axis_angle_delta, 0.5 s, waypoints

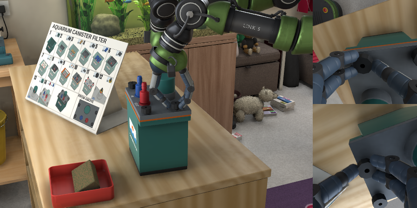R 666 -109 208, 6 12 -99, 4 99 12, 14, tips 0 -16 143, 12 15 145, -12 16 146. L 638 65 208, -13 -4 -99, 99 -9 -13, 15, tips 0 16 144, 12 -17 146, -12 -16 146. Base. Camera 736 1124 672, -5 -91 -40, -100 6 -2

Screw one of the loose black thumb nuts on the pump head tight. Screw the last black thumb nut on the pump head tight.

right position: 0.2 0.0 -0.2; rotation: 0.01 0.01 1.00 34.0; gripper: 3.1; thumb: 0.0 -1.0 0.2; index: 0.0 0.9 0.1; middle: 0.0 0.9 0.0
left position: 0.0 0.2 0.0; rotation: 0.00 0.00 1.00 33.9; gripper: 3.2; thumb: 0.0 0.8 0.1; index: 0.0 -0.9 0.0; middle: 0.0 -1.0 0.0
base: 0.0 0.0 -0.1
